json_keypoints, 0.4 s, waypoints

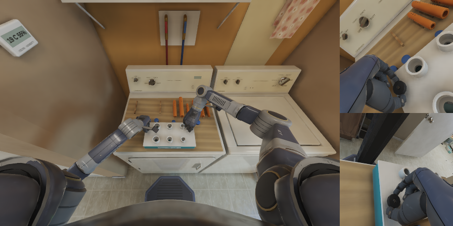R 434 -133 994, -1 0 -100, -84 53 1, 15, tips 15 26 125, 15 68 125, 6 43 74, -10 40 66, -21 39 59. L 435 139 993, 0 0 -100, -99 13 0, 15, tips 14 -25 124, 15 -67 125, 7 -43 73, -10 -40 66, -21 -39 60. Base. Head 0 55. Camera 106 0 1627, 57 0 -82, 0 -100 0
{"right": {"points": [434.8, -133.9, 1114.4, 448.7, -142.7, 994.2, 419.2, -124.1, 994.5], "thumb": [15.4, 25.7, 124.7], "index": [15.4, 68.2, 125.2], "middle": [5.9, 42.9, 73.5], "ring": [-10.0, 39.9, 66.1], "little": [-21.1, 39.2, 59.2]}, "left": {"points": [435.2, 139.1, 1113.2, 418.0, 140.8, 993.2, 453.0, 136.4, 993.3], "thumb": [14.2, -24.8, 124.1], "index": [14.7, -67.1, 125.2], "middle": [6.6, -43.2, 73.4], "ring": [-9.9, -40.2, 65.7], "little": [-21.2, -39.0, 59.5]}, "base": [0.0, 0.0, 0.000], "head": [0.000, 0.959]}

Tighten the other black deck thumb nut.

{"right": {"points": [433.3, -132.7, 1113.8, 438.8, -141.4, 993.8, 427.9, -124.7, 993.8], "thumb": [16.0, 36.0, 122.6], "index": [16.5, 60.2, 123.5], "middle": [5.9, 42.9, 70.6], "ring": [-10.0, 39.9, 63.2], "little": [-21.1, 39.2, 57.4]}, "left": {"points": [435.0, 137.6, 1111.4, 425.9, 143.9, 991.5, 443.0, 133.7, 991.3], "thumb": [15.5, -35.3, 122.0], "index": [16.3, -56.8, 123.2], "middle": [6.6, -43.3, 70.7], "ring": [-9.9, -40.3, 62.9], "little": [-20.3, -39.0, 56.6]}, "base": [-0.6, 0.4, 0.000], "head": [-0.002, 0.959]}
